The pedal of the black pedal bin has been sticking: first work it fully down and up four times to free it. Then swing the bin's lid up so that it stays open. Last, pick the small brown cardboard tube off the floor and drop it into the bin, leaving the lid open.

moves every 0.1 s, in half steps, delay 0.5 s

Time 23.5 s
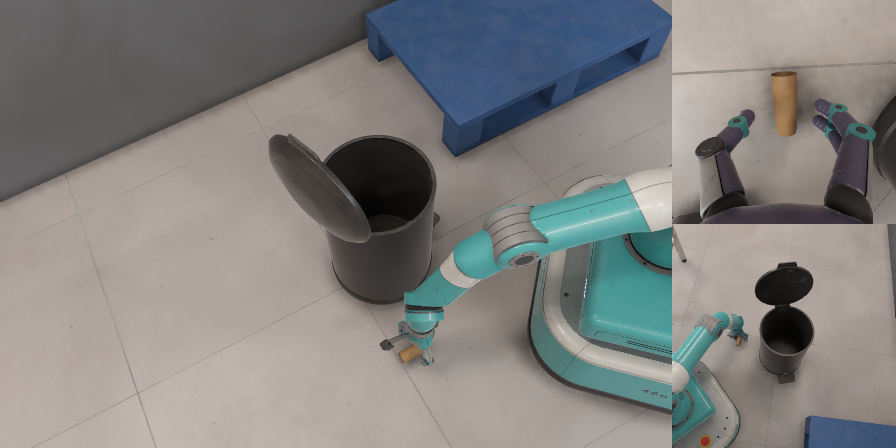C559 R509830367494600497455500589060t500462622i510537623m490537623e548718374

hold
hold
Rt500508500i500492500m500491500
Rt500512500i500488500m500488500
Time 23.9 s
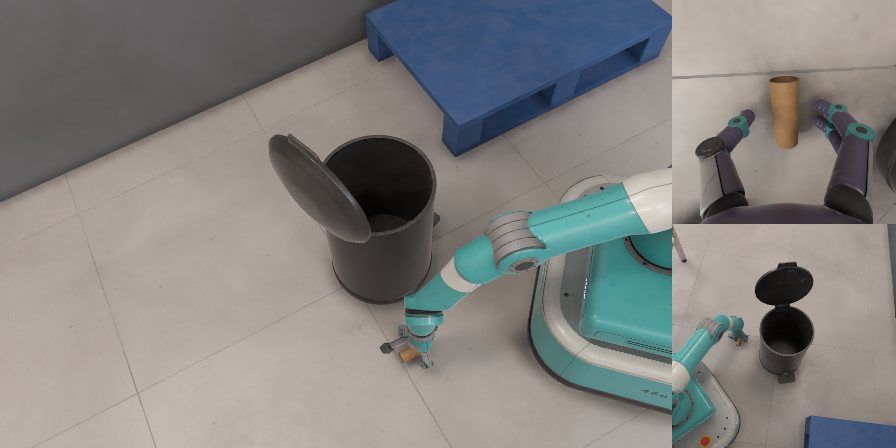C559 R508834367494600497455499589060t500462622i510537623m490537623e549723374

Rt500512500i500488500m500488500
Rt500512500i500488500m500488500
Rt500513500i500488500m500488500
Rt500511500i500488500m500488500
Rt500504498i500497499m500497499
Rt500508497i500494498m500495498
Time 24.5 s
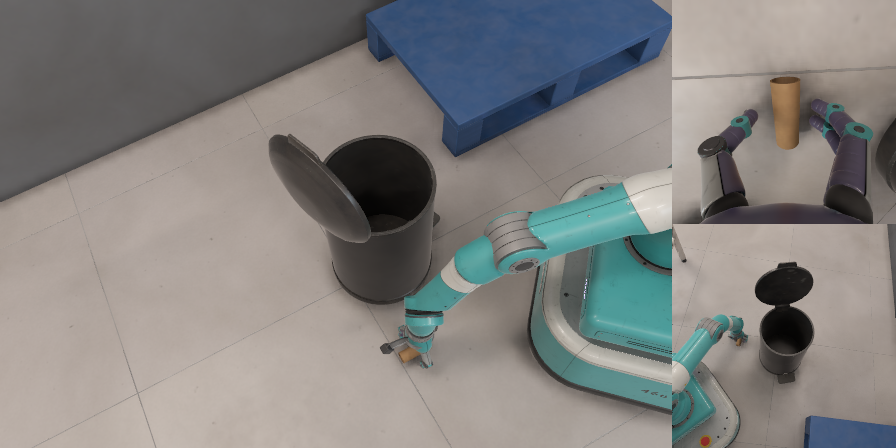C559 R508834366493600497455499589049t500468623i510532623m490531623e549723374

Rt500513494i500491496m500491496
Rt500514495i500490497
R500490500i500489497m500490497
R500474500
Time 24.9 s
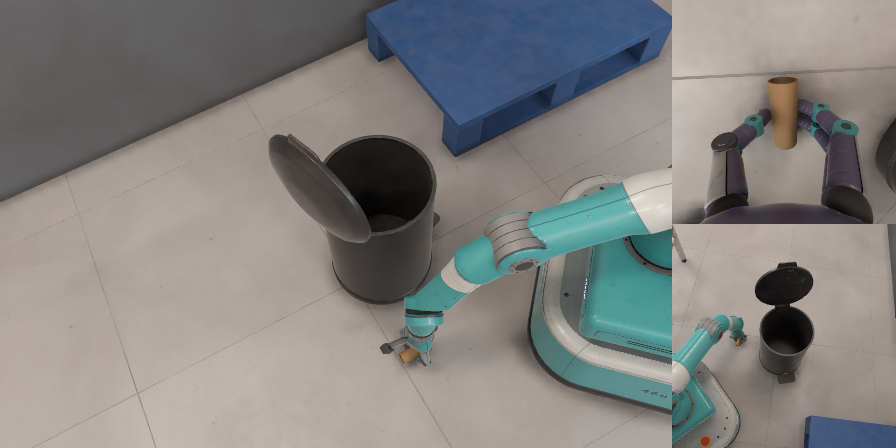C559 R508834366493600497455499589024t500481623i510519624m490519623e549723374

R500452500
R501430502500500497500m500490497
R501436502
R501466502
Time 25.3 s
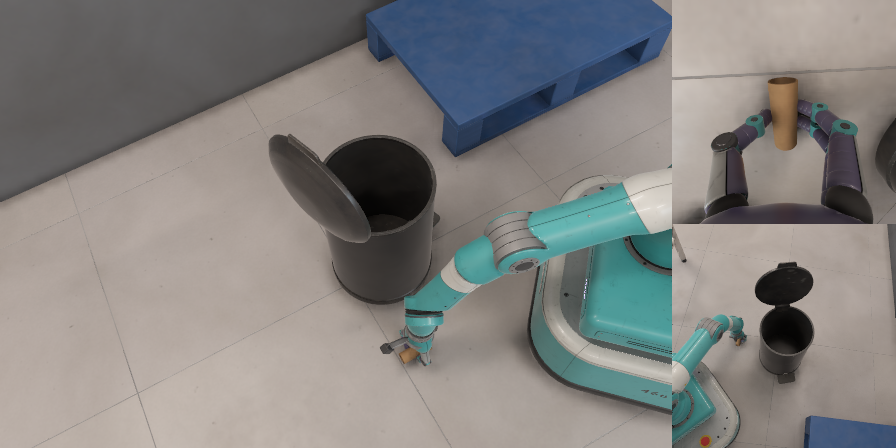C559 R508834366493600497455499589022t500482622i510518623m490518623e549723374

R500492500
hold
hold
R505476503500502497500
